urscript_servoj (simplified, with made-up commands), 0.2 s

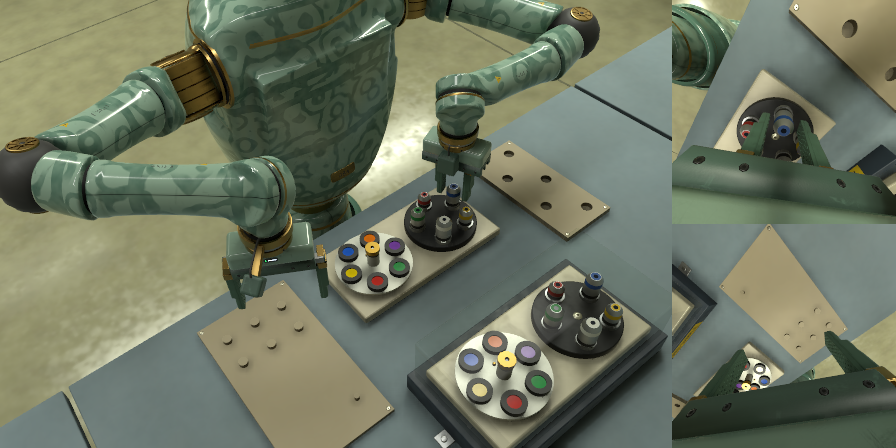R joints 130 62 -114 116 -109 106 -133, 431 -299 1042, 0 0 -100, -49 -87 0, 108. L joints 86 36 -87 129 117 -115 -116, 354 114 925, 0 1 -100, 92 39 1, 40. Torso joints 301. Camera 936 -494 1764, -58 34 -74, 58 81 -8
right: servoj([2.2603, 1.0791, -1.9855, 2.0257, -1.9062, 1.8469, -2.3198])
right: rq_move(5)
left: servoj([1.5037, 0.6256, -1.5150, 2.2568, 2.0485, -2.0052, -2.0258])
left: rq_move(163)
set_torso([0.301])

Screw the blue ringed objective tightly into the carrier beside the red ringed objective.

left: servoj([1.5061, 0.6255, -1.5155, 2.2587, 2.0504, -2.0053, -2.0228])
